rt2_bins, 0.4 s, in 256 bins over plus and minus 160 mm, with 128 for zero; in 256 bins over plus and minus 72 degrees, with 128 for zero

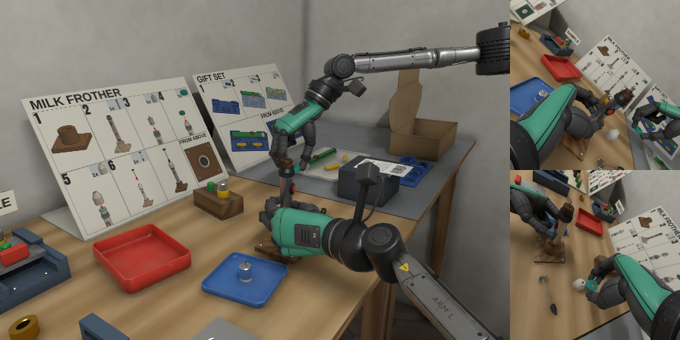R 596 -104 109, 0 0 -100, 57 82 0, 17, tips 15 30 124, 25 62 126, 6 61 125, -10 43 56, -22 41 51. L 527 36 87, 63 -76 -17, -77 -64 0, 16, tips 16 -31 124, 25 -62 125, 7 -62 125, -10 -42 56, -22 -41 51. Base. Camera 196 570 383, 56 -75 -34, -81 -59 -2

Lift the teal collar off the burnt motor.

0 129 126 124 128 128 128 249 128 128 128 128 128 128 128 129 128 128 128 128 128 128 128 128 128 128 128 128 128 252 127 135 132 129 124 130 128 125 129 128 128 128 128 128 128 128 128 128
